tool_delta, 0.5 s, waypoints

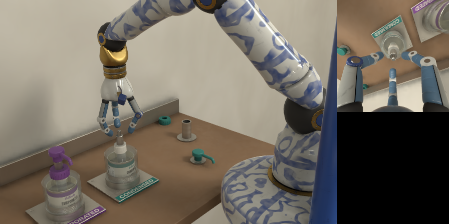R -148 441 968, -1 100 0, -97 -1 24, 46, tips 0 -32 146, 27 16 146, -27 15 146. Base. Camera 615, -1 38 92, 100 3 0

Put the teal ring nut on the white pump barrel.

R355522483496496443512t500495500i506503500m494504500
